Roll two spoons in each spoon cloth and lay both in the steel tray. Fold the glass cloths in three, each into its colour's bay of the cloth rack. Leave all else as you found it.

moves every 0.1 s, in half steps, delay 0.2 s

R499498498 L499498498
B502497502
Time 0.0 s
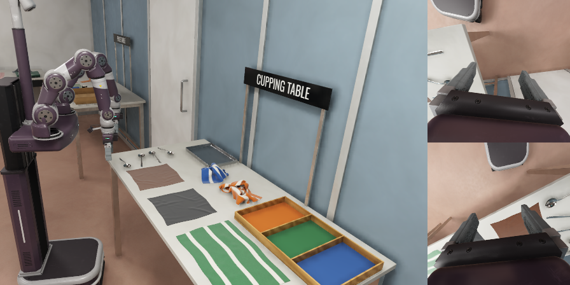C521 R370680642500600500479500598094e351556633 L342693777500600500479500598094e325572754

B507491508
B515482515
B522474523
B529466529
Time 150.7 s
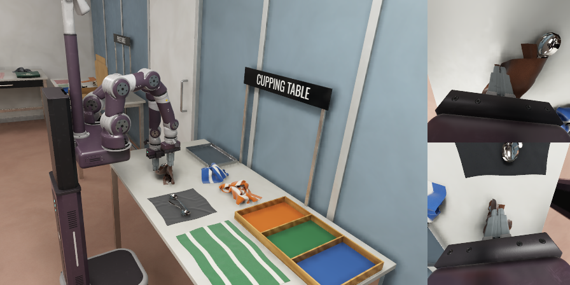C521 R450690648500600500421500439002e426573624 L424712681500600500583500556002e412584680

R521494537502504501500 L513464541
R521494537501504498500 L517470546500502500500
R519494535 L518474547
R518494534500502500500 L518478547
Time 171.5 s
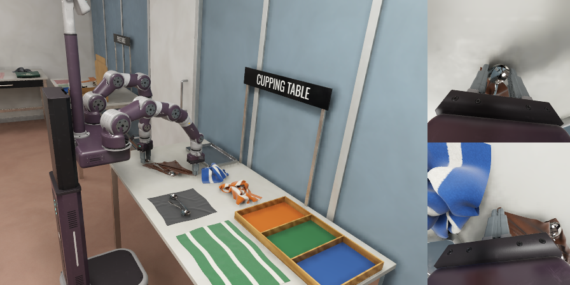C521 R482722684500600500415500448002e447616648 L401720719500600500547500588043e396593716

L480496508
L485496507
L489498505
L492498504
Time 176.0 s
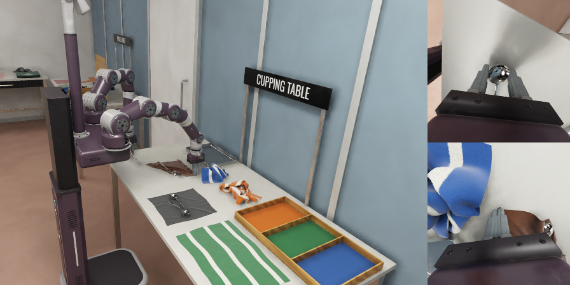C521 R482722684500600500415500448002e447616648 L371718737500600500577500564043e369591735

L488514506
L495512504500500500514
L498506499500500500503
hold
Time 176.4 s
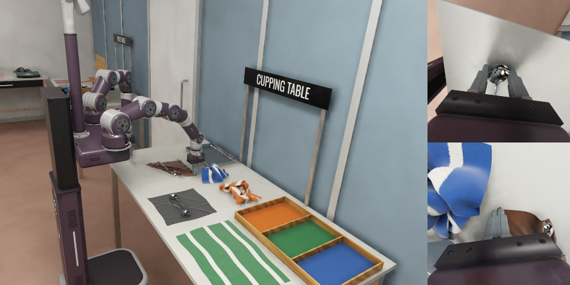C521 R482722684500600500415500448002e447616648 L368721739500600500581500558046e367595737

L500498497503500500510
hold
L501496498500500500500
hold
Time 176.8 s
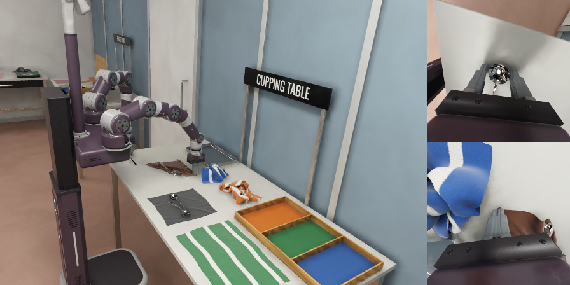C521 R482722684500600500415500448002e447616648 L368722739500600500582500558056e367595737

L498498499
hold
hold
hold
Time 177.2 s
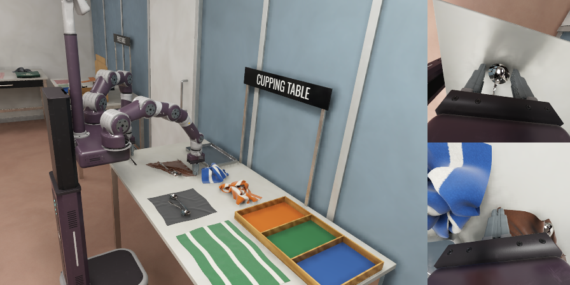C521 R482722684500600500415500448002e447616648 L368722739500600500582500558056e367595737

L500484497
L500466497
L503450495
L509440491500498500495
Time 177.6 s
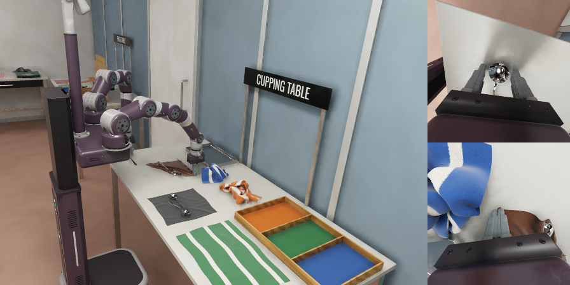C521 R482722684500600500415500448002e447616648 L368717739500600500582500558056e367591736

L525452481500496500500
L542472471500494500495
L552490463500492500500
L556498461498492499495
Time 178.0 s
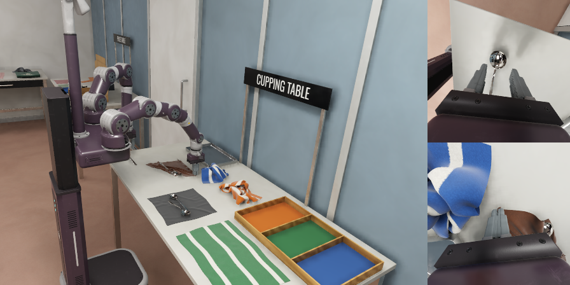C521 R482722684500600500415500448002e447616648 L373709736500600501580500560046e371582730

L558500462498492499500
L557500460500492500495
L557502460500492500500
L559502461498492499495
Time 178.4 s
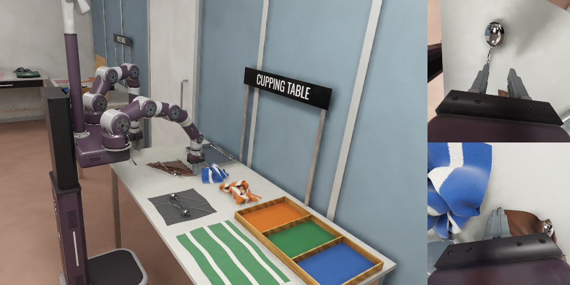C521 R482722684500600500415500448002e447616648 L386709727500600501576500565036e383582722

L558502462498492499500
L558502462500492500494
L560504464500492500500
L557508464500492500500
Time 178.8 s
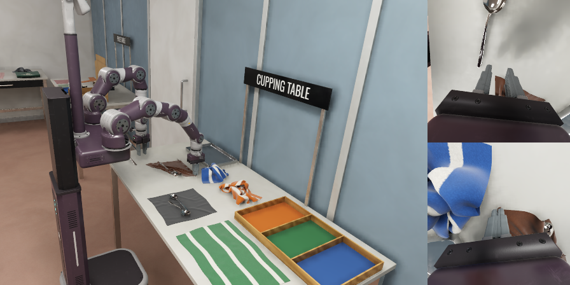C521 R482722684500600500415500448002e447616648 L398710719499600500572500570025e394583714

L545516470
L533522477
L523522484
L514518490500500497503
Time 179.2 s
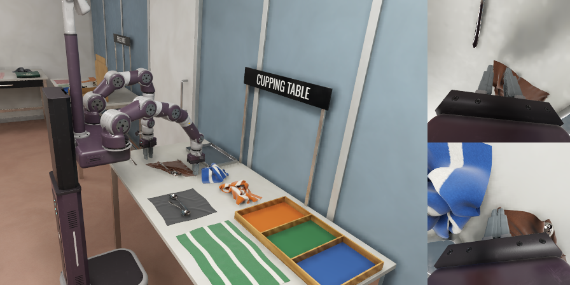C521 R482722684500600500415500448002e447616648 L408714713499600501569500572025e403587709

L508508496
L501500498500500500495
L498498499500500500500
hold
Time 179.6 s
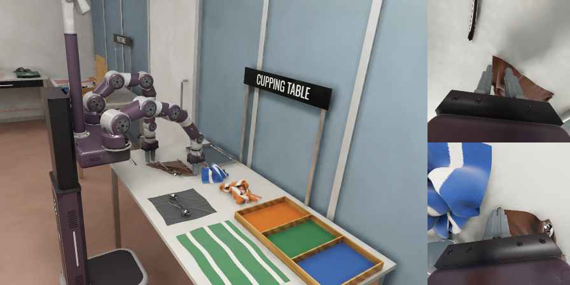C521 R482722684500600500415500448002e447616648 L410717711500600500569500572023e404590707

hold
hold
hold
L499504502500496500500
L498512503500492500500
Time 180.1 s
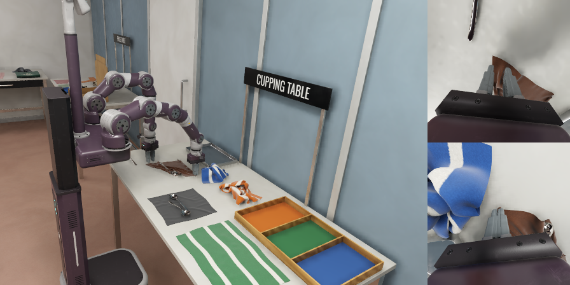C521 R482722684500600500415500448002e447616648 L410717712500600500569500572023e404590707

L495516504500490500500
L495514504500492500500
L494514501500494500500
L496516499501494498500
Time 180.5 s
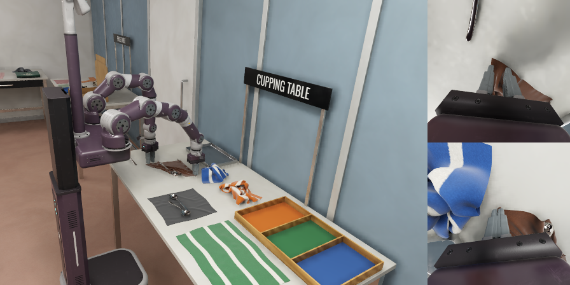C521 R482722684500600500415500448002e447616648 L410720713499600500564501577023e403593708

L496512499
L498508499
hold
hold
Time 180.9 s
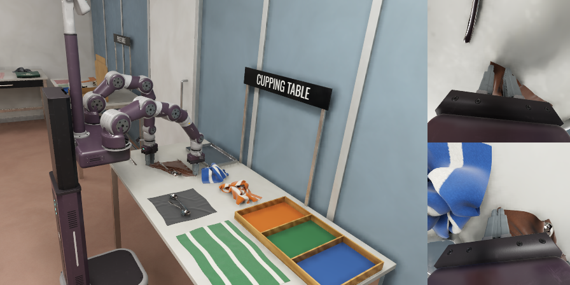C521 R482722684500600500415500448002e447616648 L409723713500600500562500578023e402596708

L498502499500500500493
hold
hold
L498502499500500500504
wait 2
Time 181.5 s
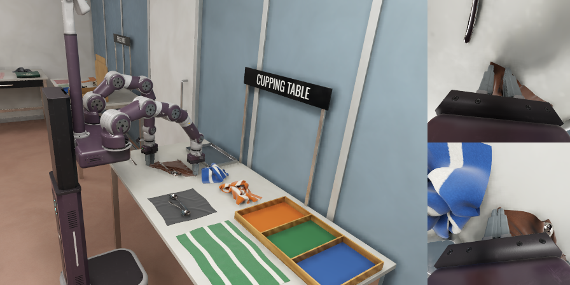C521 R482722684500600500415500448002e447616648 L409723713500600500562500578017e402596708

L498502499500500500496
hold
hold
hold
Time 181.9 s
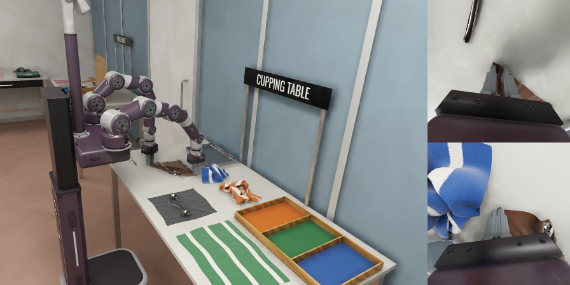C521 R482722684500600500415500448002e447616648 L409723713500600500562500578013e402596708

L498502496500500500496
hold
hold
hold
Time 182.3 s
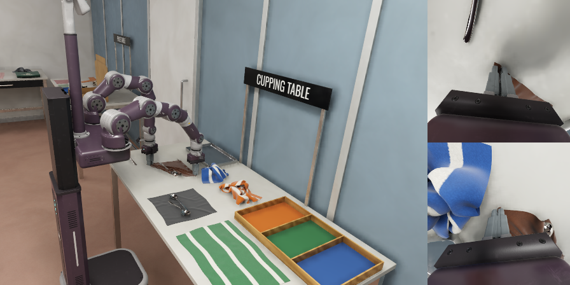C521 R482722684500600500415500448002e447616648 L410723713500600500562500579008e402596708

L498502499500500500497
hold
L497502498500502500505
hold
L497502498500500500500
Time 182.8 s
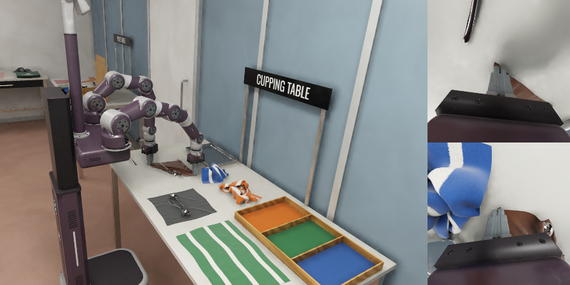C521 R482722684500600500415500448002e447616648 L410723713500600500562500578004e402596708

L497502498500500500495
hold
hold
hold
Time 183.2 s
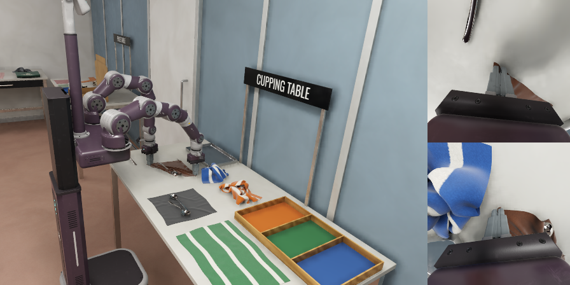C521 R482722684500600500415500448002e447616648 L410723713500600500562500578002e402596708

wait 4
R498498499500500500514
R498498499500500500510
hold
hold
hold
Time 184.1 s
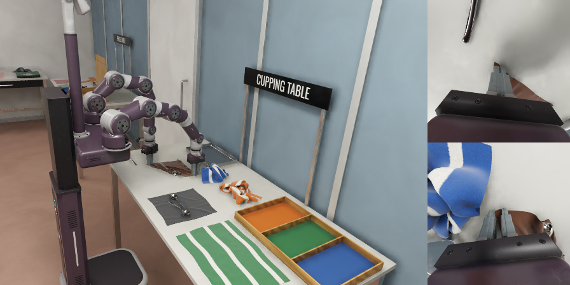C521 R482722684500600500415500448012e447616648 L410723713500600500562500578002e402596708

hold
R498496499500500500512
R501490498
R501488498
hold
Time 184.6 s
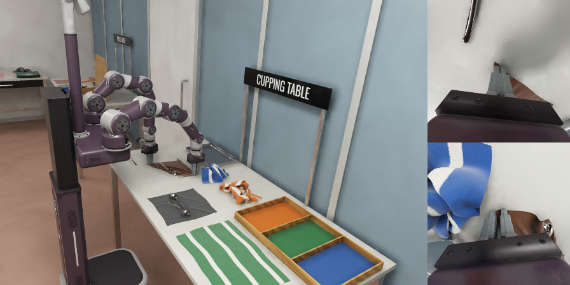C521 R482721684500600500415500448024e447616648 L410723713500600500562500578002e402596708

hold
hold
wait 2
R498484499500500500504
R495466497500500500511
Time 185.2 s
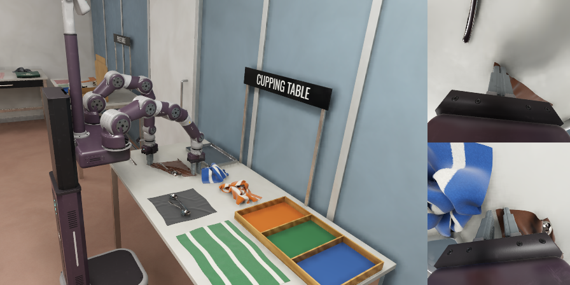C521 R482720684500600500415500448024e447615648 L410723713500600500563500578002e402596708

R485452494
R472446495500500500510
R454458500500494500500
R438476501499488502508
